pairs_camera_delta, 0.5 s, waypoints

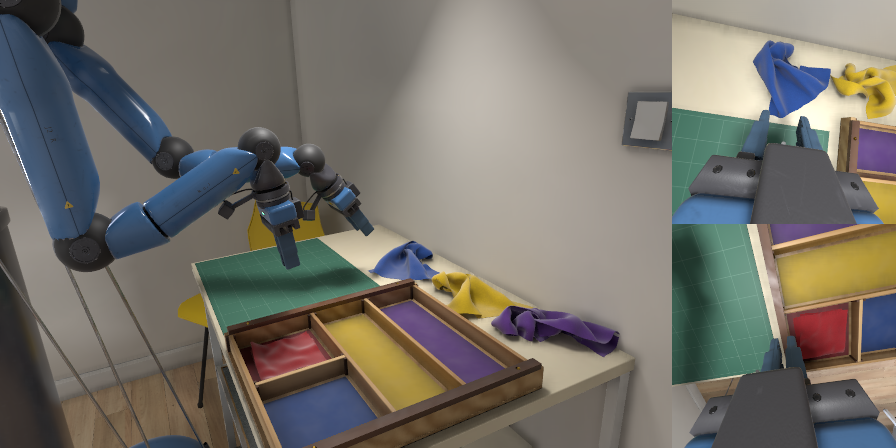R -89 70 887, 21 91 36, 40 25 -88, 10. L 67 6 1139, 58 68 46, 40 26 -88, 40. Base. Camera 1286, -7 -95 -31

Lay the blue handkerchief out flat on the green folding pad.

R: position x=+5 y=+71 z=+23 rotation rx=+0.0 ry=+0.0 rz=+0.1 | L: position x=+5 y=+70 z=+23 rotation rx=+0.0 ry=+0.0 rz=+0.1 | base forward=+0 left=+0 turn_left=+0.0
